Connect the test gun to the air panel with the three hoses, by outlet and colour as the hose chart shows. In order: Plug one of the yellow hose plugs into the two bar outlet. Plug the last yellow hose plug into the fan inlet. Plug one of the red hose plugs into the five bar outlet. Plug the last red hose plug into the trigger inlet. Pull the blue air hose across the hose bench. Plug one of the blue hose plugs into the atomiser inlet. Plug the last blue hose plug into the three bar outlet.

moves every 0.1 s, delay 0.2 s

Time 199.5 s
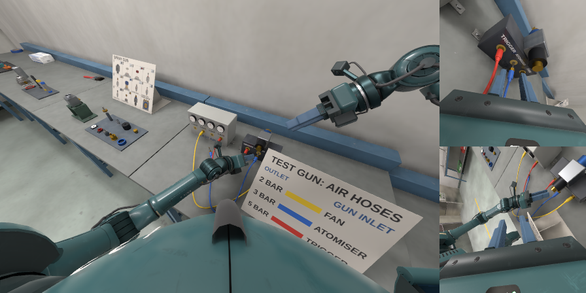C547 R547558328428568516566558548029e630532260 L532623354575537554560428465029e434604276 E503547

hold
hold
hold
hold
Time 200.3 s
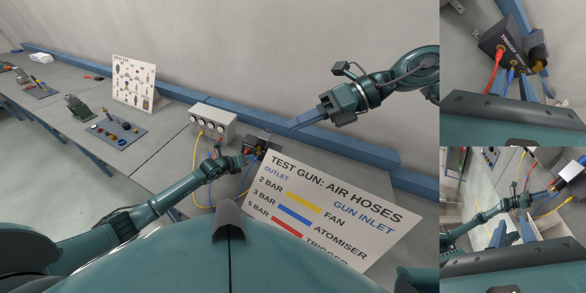C547 R547558328428568516566558548029e630532260 L532623354575537554560428465029e434604276 E503547

hold
hold
hold
hold
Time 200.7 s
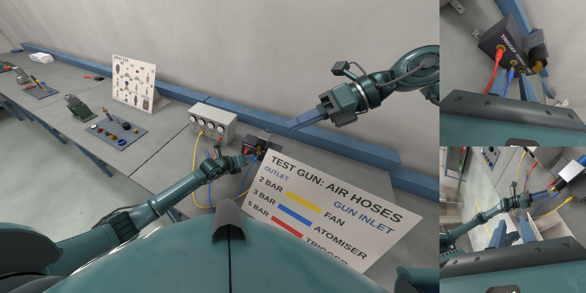C547 R547558328428568516566558548029e630532260 L532623354575537554560428465029e434604276 E503547

hold
hold
hold
hold
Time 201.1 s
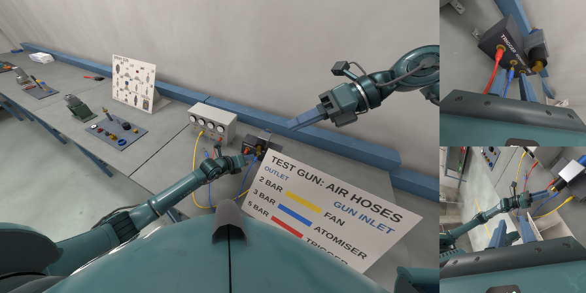C547 R547558328428568516566558548029e630532260 L532623354575537554560428465029e434604276 E503547

hold
hold
hold
hold
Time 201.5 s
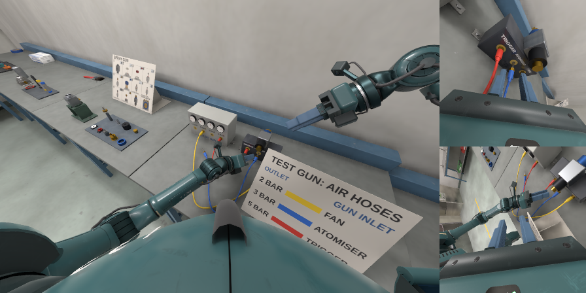C547 R547558328428568516566558548029e630532260 L532623354575537554560428465029e434604276 E503547

hold
hold
hold
hold
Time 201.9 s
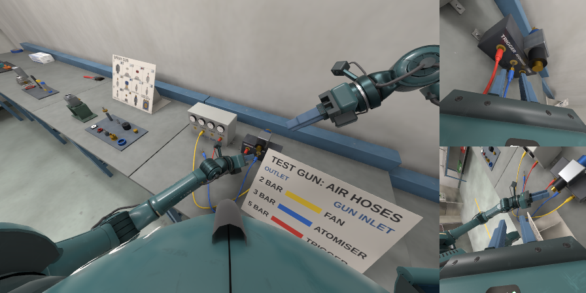C547 R547558328428568516566558548029e630532260 L532623354575537554560428465029e434604276 E503547

hold
hold
hold
hold
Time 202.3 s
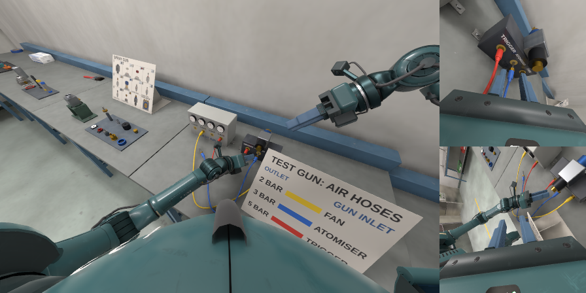C547 R547558328428568516566558548029e630532260 L532623354575537554560428465029e434604276 E503547

hold
hold
hold
hold
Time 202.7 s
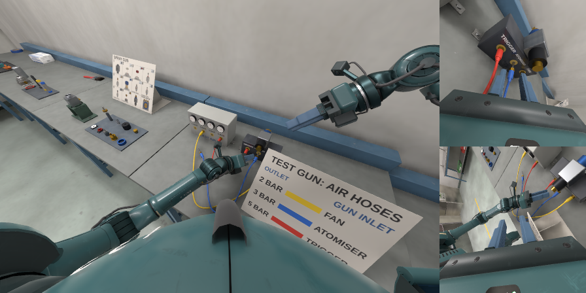C547 R547558328428568516566558548029e630532260 L532623354575537554560428465029e434604276 E503547

hold
hold
hold
hold
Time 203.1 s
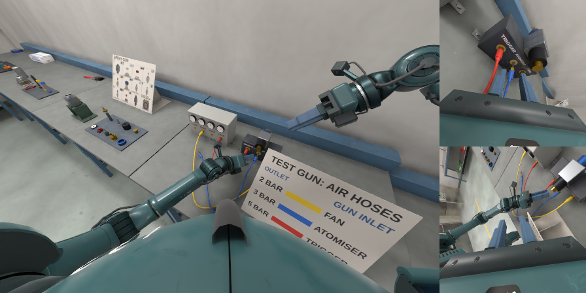C547 R547558328428568516566558548029e630532260 L532623354575537554560428465029e434604276 E503547

hold
hold
L505504500
L510507500
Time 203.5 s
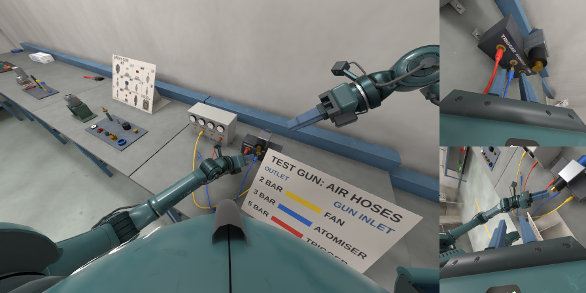C547 R547558328428568516566558548029e630532260 L532623354575537554560428465029e434604276 E503547

L512508500
L511508500
L510508500
L510507499
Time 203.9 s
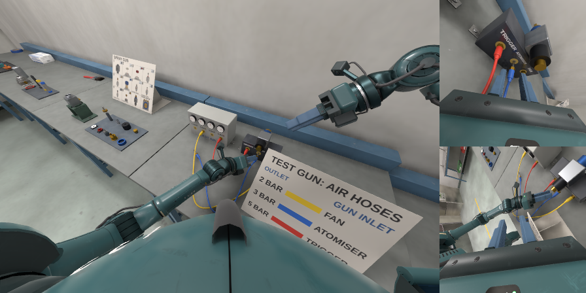C547 R547558328428568516566558548029e630532260 L535626354575537554560428465029e437604276 E503547

L506505500
hold
L500500500
L500500499500500499471
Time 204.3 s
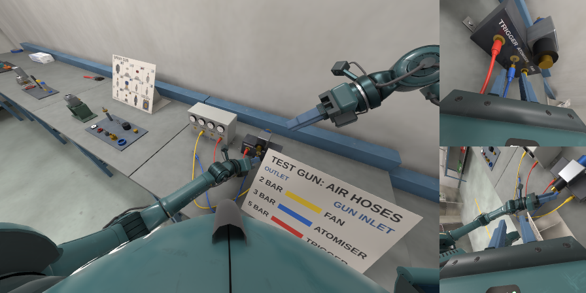C547 R547558328428568516566558548029e630532260 L539628354575537554560428465029e441605276 E503547

hold
L500500500
hold
hold
